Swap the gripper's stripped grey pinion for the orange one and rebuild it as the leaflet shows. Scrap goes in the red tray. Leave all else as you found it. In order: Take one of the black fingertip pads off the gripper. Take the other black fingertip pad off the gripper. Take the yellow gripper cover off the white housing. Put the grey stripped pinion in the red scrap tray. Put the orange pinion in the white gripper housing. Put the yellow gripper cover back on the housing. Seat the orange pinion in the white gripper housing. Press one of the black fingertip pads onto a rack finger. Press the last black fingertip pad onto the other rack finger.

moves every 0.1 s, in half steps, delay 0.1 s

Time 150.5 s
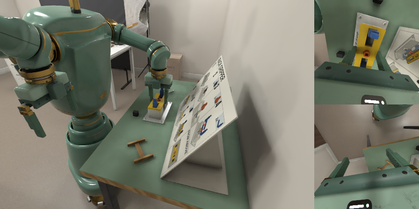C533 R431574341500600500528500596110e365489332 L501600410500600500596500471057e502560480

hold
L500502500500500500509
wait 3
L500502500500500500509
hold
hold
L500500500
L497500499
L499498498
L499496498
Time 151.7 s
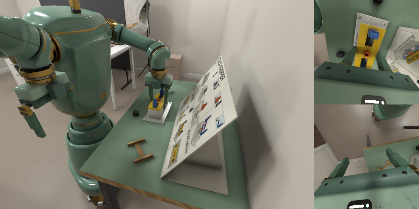C533 R432574341500600500528500596110e365489332 L501600410500600500596500471057e502559480

hold
L500494500
hold
hold
hold
hold
hold
L500492500
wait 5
L500490500
hold
hold
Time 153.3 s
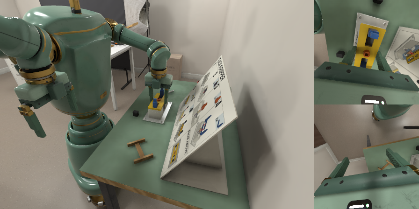C533 R432574341500600500528500596110e365489333 L501600410500600499596500471057e502559480

hold
hold
hold
L498500501
L498502501
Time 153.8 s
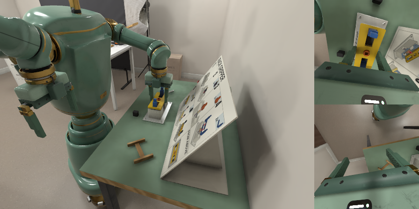C533 R431574341500600500528500596110e365489332 L501599410500600500596500471057e502559480

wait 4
L498498501
hold
L500498500
L500500500
L500502500
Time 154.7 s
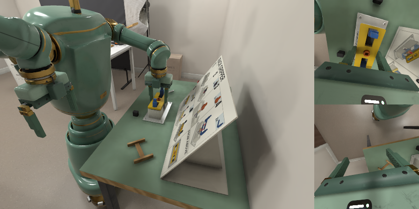C533 R431574341500600500528500596110e365489332 L501600410500600500596500471057e502559480

L499504503
L499504503
hold
L500504500
hold
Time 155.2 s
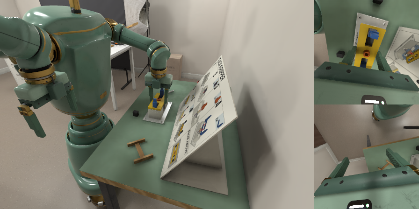C533 R431574341500600500528500596110e365489332 L501600410500600499596500471057e502559480

L500504500
L500504500
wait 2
L500504500500500500490
hold
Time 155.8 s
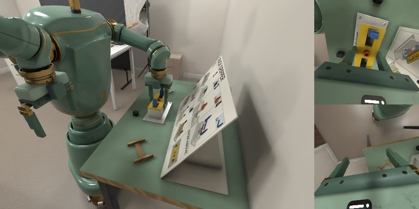C533 R431574341500600500528500596110e365489332 L501600410500600500596500471057e502559480

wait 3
L500502500
L500500500
L500498500
L500496500
hold
hold
L500494500
hold
L500490500
L500486500
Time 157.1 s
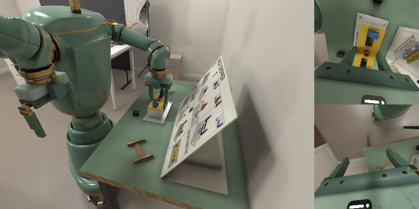C533 R432574341500600500528500596110e365489333 L501600410500600500596500471057e502559480

L500484500
L498490501
L498494501
L498494501
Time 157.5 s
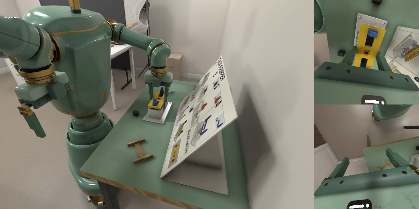C533 R431574341500600500528500596110e365489332 L501598410500600500596500471057e503557480

hold
L500498500
hold
hold
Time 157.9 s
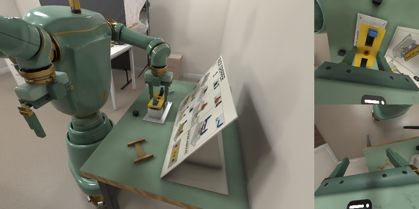C533 R431574341500600500528500596110e365489332 L501598410500600500596500471057e503557480

L498500501
L500502500
L500504500
L500504500
L498506501
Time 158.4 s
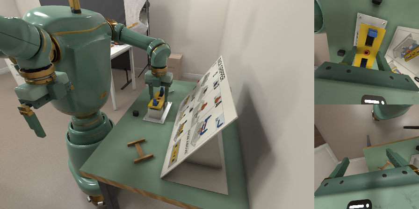C533 R432574341500600500528500596110e365489332 L501598409500600500596500471057e503557480

L498508501
L501506502
L501502502
hold
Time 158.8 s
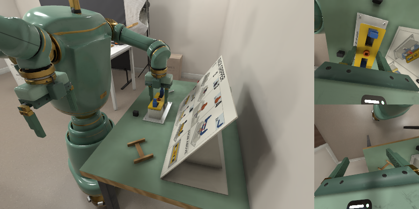C533 R431574341500600500528500596110e365489332 L501600410500600500596500471057e503558480

L500500500
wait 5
L500498500
hold
hold
hold
L500500500500500500514
L500500500500500500507
hold
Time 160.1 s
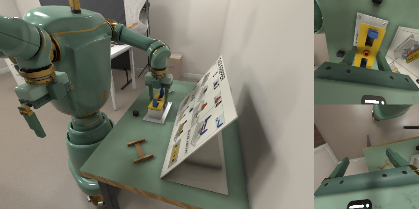C533 R431574341500600500528500596110e365489332 L501600410500600500596500471059e502559480

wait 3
L498498501
L498496501
L501492502
L501490502
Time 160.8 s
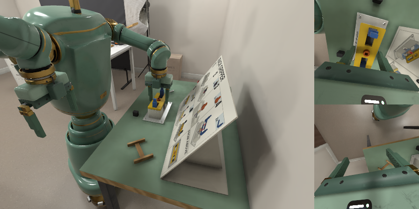C533 R431574341500600500528500596110e365489332 L501600409500600500596500471064e503558480

L500490500
L498494501
hold
hold
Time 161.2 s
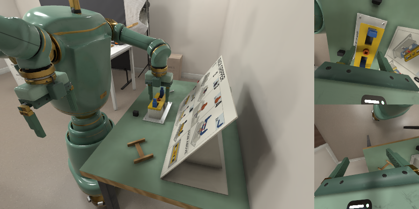C533 R431574341500600500528500596110e365489332 L501598410500600500596500471064e503557480

hold
L498498501500500500462
hold
hold
L500500500
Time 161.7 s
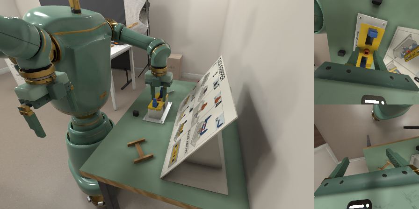C533 R431574341500600500528500596110e365489332 L501598410500600500596500471027e503557480

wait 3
L498498501
L498498501500500500497
hold
L499500503500500500497
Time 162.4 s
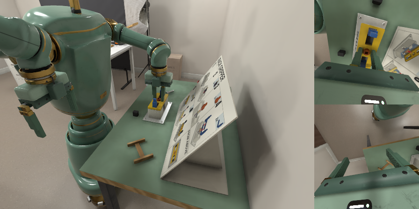C533 R431574341500600500528500596110e365489332 L501598410500600500596500471024e503557480

hold
L498498501500500500497
hold
L500498500500500500497
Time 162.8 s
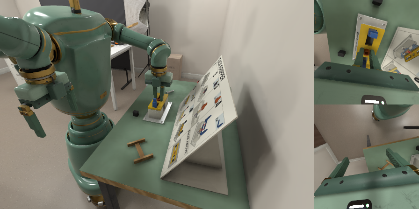C533 R431574341500600500528500596110e365489332 L501598410500600500596500471018e503557480

L500500500
L498500501500500500497
hold
hold
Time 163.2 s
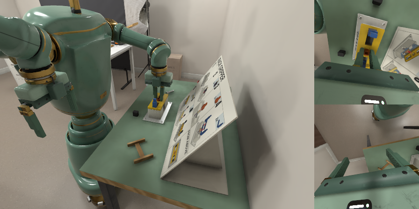C533 R431574341500600500528500596110e365489332 L501598410500600500596500471017e503557480

hold
L500498500
L499496498
L499494498
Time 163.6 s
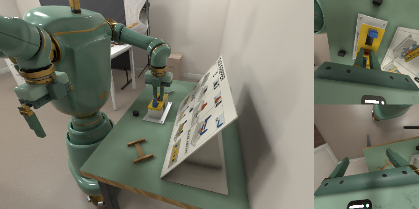C533 R431574341500600500528500596110e365489332 L501598410500600500596500471017e503557480

L500492500e499502498
L500492500
L498494501
hold
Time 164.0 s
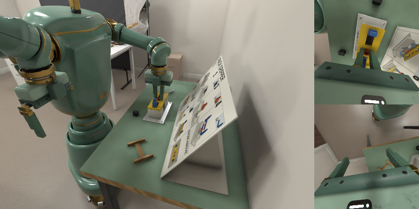C533 R431574341500600500528500596110e365489333 L501597410500600500596500471017e503557480

L500496500
hold
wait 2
L498500501
L498502501
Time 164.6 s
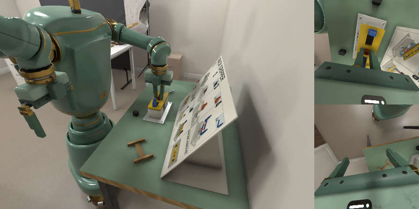C533 R431574341500600500528500596110e365489333 L501596410500600500596500471017e503556480

L500504500
L500504500
hold
L498502501
